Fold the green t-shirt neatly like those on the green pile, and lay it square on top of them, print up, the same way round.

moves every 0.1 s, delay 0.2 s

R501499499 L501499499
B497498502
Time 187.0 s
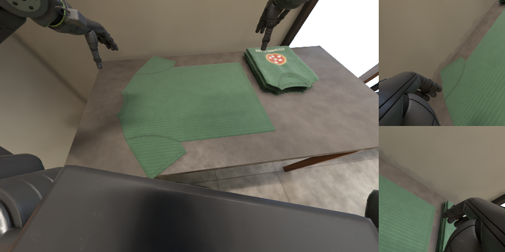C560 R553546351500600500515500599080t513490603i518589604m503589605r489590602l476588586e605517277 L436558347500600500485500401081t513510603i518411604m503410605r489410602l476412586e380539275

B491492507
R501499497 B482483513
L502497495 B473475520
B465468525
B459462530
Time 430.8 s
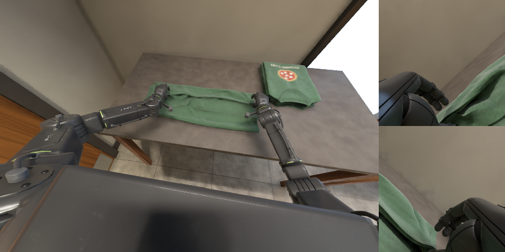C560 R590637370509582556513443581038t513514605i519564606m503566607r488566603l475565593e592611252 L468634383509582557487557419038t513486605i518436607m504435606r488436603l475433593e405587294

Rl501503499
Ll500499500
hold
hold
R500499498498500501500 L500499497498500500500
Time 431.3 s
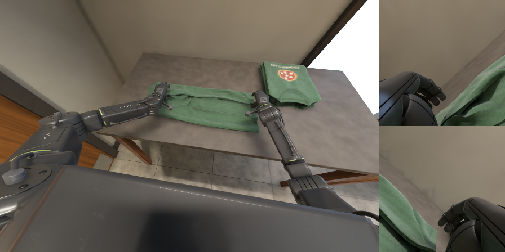C560 R590636371508584554513446583050t513508605i518571605m503570606r490571602l477573592e594609253 L468634383509583555487556418050t513492604i518429606m504429605r489429602l477427591e405585295

R500499497496500501500 L500499496495500501500
R499499495493500501500 L499498494493500501500
R499499493491500501500 L499498494492500501500
R499499491489500502500 L499498492491500501500
R499499491488500502500 L499498492490500502500
R499500492488499502500 L499499491489500502500
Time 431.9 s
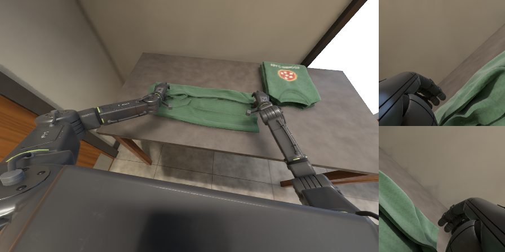C560 R590636369508588547514452587050t513508605i518571605m503570606r490571602l477573592e596607254 L468634382508587549486550415050t513492604i518429606m504429605r489429602l477427592e404583296

R498500492488499502500 L498498491489500502500
R499499492489500502500 L498499491489500502500
R498500492489500502500 L499498492490500502500
R499499493490500501500 L500499492491500501500
R499499494492500501500 L500499493493500501500
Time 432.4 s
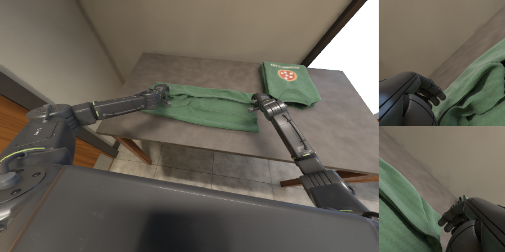C560 R589637365505595531515468594050t513508605i518571605m503570606r490571602l477573592e601603256 L467634378506593535485536408050t513492604i518429606m504429605r489429602l477427592e403579297

R499499496495500501500 L499500495495500501500
hold
hold
L500499499
hold
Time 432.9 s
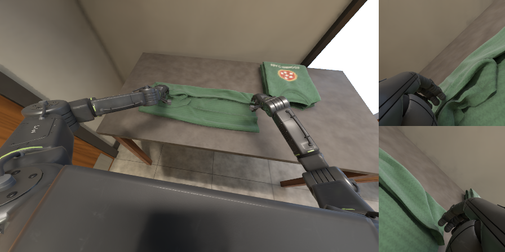C560 R589637363503598521515479597050t513508605i518571605m503570606r490571602l477573592e602601258 L467634375504597526485526405050t513492604i518429606m504429605r489429602l477427592e402576298

R500499499 L500498499
R500494499499499500500 L500494499499502500500
R500489498499498500500 L499488498499503500500
R500484499498497500500 L499483498498504500500
R499482499498497500500 L499480498497505501500
R498481499498497500500 L500480498497506501500e496483503
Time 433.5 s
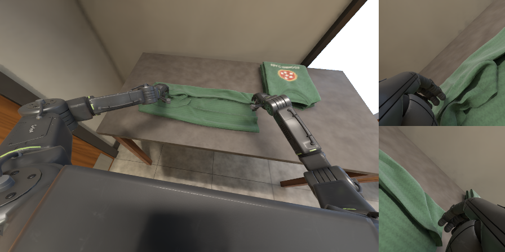C560 R589635363503598520514480597050t513508605i518571605m503570606r490571602l477573592e603600258 L467632375505597524483525405050t513492604i518429606m504429605r489429602l477427592e402575298

R498482499498496500500 L500480497496506501500
R497481499498496500500 L500482496496506501500
R497482499497495501500 L500485494496507501500
R497485498497495501500 L501489494497509501500
R497488499497493500500 L502491493497512501500
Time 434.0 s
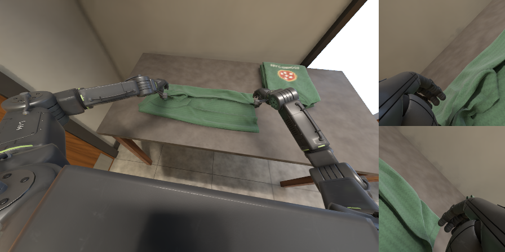C560 R588628363502599517508483598050t513508605i518571605m503570606r490571602l477573592e605597260 L467624374505598519474519405050t513492604i518429606m504429605r489429602l477427592e399569299

R495491499498492500500 L504494491498514501500
R493492500498490500500 L506494489498515501500
R490492500498488500500 L508495486498516502500
R487493500498487500500 L509495484498516502500
R484493501498487499500 L511496483498517502500
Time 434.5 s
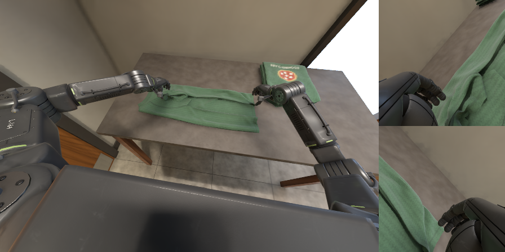C560 R586623363500599513496487599050t513508605i518571605m503570606r490571602l477573592e607593262 L468621370506599514456515412050t513492604i518429606m504429605r489429602l477427592e397565298

R482494501498487500500 L513496482497517502500
R480493502498487500500 L515496481497518502500
R479495502498487500500 L516497480497518501500
R477495503498486499500 L516497480497518501500
R476496503498486499500 L516498480497518502500e505493507
